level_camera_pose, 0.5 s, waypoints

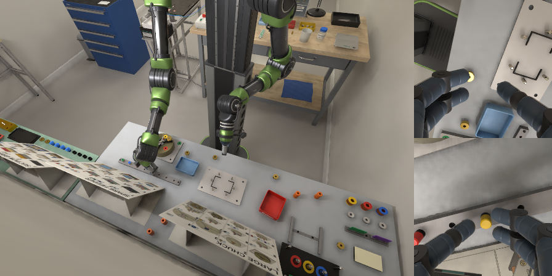R -339 917 462, 1 100 0, 85 -1 -53, 17, tips 0 -17 145, 12 17 146, -12 17 146. L 53 795 501, 1 100 1, -18 1 -98, 30, tips 0 24 145, 12 -23 146, -12 -22 147. Base. Camera 1808, -4 81 58, 100 4 0
R415729365501600500585499447017t500500500i500500500m500500500 L513699375501600501482501402030t500500500i500500500m500500500 B500500500

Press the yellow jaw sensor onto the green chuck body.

R415731365501600500585499447015t500501500i500498500m500497500
